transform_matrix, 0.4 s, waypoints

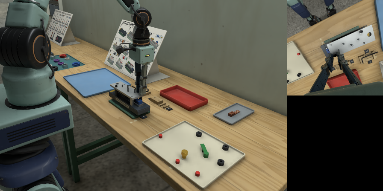R 437 23 106, 0 0 -100, 15 99 0, 17. Base. Camera -107 -693 522, 55 71 -45, 79 -61 1
matrix: -0.989 0.149 -0.001 0.437 0.149 0.989 0.000 0.023 0.001 0.000 -1.000 0.106; gripper: 0.017
base: 0.000 0.000 0.000

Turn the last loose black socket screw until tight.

matrix: -0.915 -0.405 -0.001 0.439 -0.405 0.915 -0.001 0.021 0.002 -0.001 -1.000 0.106
